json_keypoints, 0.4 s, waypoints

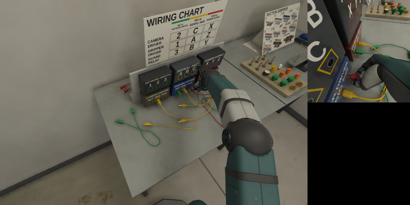R 450 660 48, -35 56 -76, 87 -10 -48, 2, tips 15 35 124, 17 60 126, 6 45 62. Base. Head 63 53. Camera -26 240 692, 28 54 -80, 89 -45 0
{"arm": {"points": [491.5, 593.1, 138.5, 440.3, 660.9, 53.1, 459.8, 658.6, 42.5], "thumb": [15.4, 35.2, 124.5], "index": [17.3, 59.9, 126.5], "middle": [6.4, 45.1, 62.4]}, "base": [0.0, 0.0, 0.000], "head": [1.099, 0.921]}

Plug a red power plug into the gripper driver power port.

{"arm": {"points": [489.8, 594.2, 139.4, 440.0, 661.9, 53.2, 457.5, 659.8, 43.7], "thumb": [17.8, 55.0, 116.9], "index": [19.5, 38.7, 118.2], "middle": [6.4, 44.1, 63.8]}, "base": [-0.7, 0.0, 0.000]}
